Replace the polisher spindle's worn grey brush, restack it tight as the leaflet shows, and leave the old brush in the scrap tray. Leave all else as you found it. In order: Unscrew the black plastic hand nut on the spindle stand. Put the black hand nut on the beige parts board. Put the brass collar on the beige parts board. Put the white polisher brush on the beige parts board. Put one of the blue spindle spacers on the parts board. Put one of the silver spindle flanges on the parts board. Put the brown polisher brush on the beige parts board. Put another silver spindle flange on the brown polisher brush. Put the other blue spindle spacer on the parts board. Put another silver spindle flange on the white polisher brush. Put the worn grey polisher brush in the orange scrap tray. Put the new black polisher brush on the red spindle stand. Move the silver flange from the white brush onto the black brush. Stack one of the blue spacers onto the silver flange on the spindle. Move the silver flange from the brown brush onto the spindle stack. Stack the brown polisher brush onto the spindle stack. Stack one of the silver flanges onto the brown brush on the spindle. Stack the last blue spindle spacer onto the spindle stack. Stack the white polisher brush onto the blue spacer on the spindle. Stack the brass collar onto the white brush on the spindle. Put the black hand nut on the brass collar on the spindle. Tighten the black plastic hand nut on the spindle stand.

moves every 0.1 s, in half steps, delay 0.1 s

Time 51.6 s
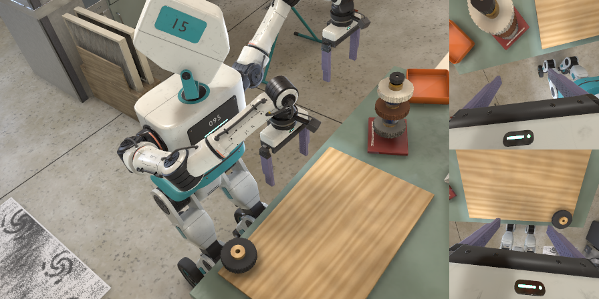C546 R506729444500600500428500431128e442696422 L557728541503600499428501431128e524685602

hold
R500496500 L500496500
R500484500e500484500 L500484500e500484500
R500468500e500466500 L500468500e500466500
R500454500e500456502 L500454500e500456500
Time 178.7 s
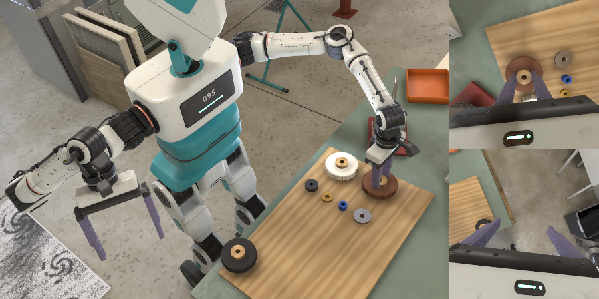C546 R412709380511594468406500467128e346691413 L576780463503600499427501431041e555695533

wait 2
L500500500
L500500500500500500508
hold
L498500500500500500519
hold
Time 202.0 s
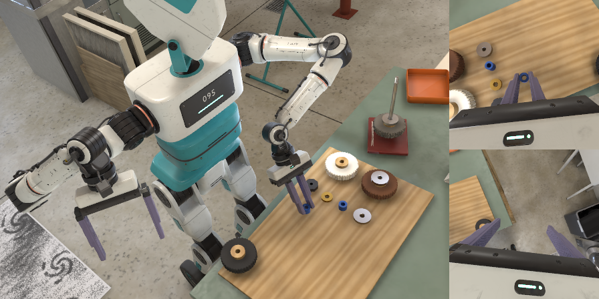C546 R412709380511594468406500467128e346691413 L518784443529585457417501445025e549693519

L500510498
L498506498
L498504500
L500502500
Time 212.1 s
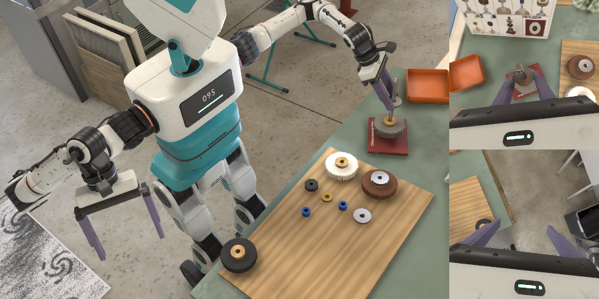C546 R412709380511594468406500467128e346691413 L598750518547585478456501410050e542703604

L500464500
L500464500
L502466500
L502466500
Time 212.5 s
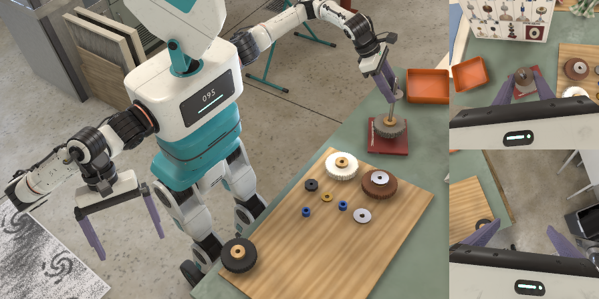C546 R412709380511594468406500467128e346691413 L598743518547585478456501410050e543701603

L500464500
L500464502
L500466502
L500466502
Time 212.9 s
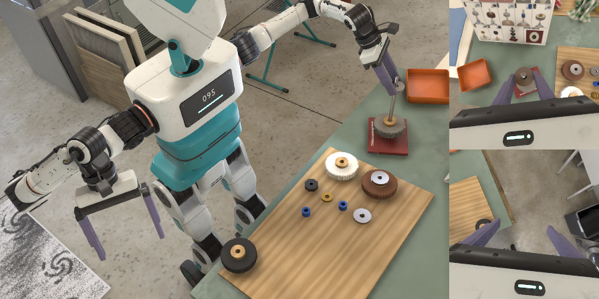C546 R412709380511594468406500467128e346691413 L598735519547585477456501410050e544700601

L500466502
L498466500e502482491
L496468501
L496468501
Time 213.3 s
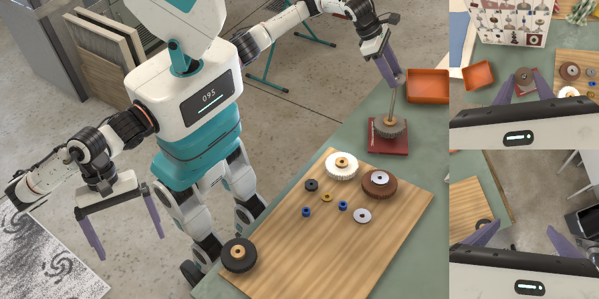C546 R412709380511594468406500467128e346691413 L598728519547585478456501410050e544697600

L496474501
L498476498
L493476495
L478480484
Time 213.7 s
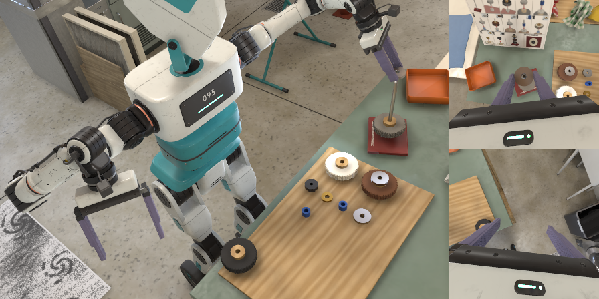C546 R412709380511594468406500467128e346691413 L597722519547585478456501410050e545695599

L463486469
L448492455
L434498446
L428506445e509468472
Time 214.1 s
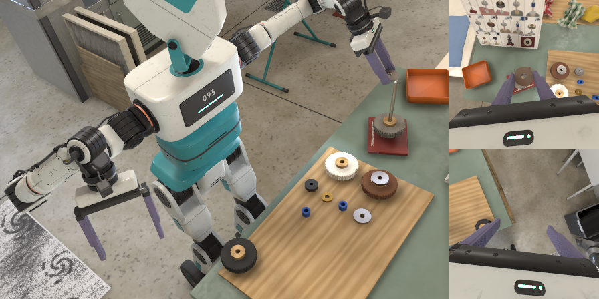C546 R412709380511594468405500467128e346691413 L587719511548585478456501410050e547691595

L429514451500502502500
L440532455500506502500
L451554459498508502500
L456568464498508502500
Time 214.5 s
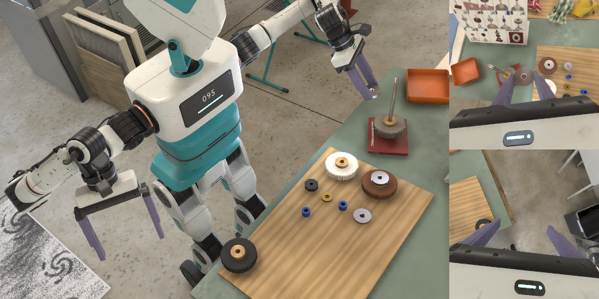C546 R412709380511594468406500467128e346691413 L573724500547585477454502411050e549685588

L454572466500510500500
L455572468500510500500
L457574468498510500500e510502478
L457574468498510500500
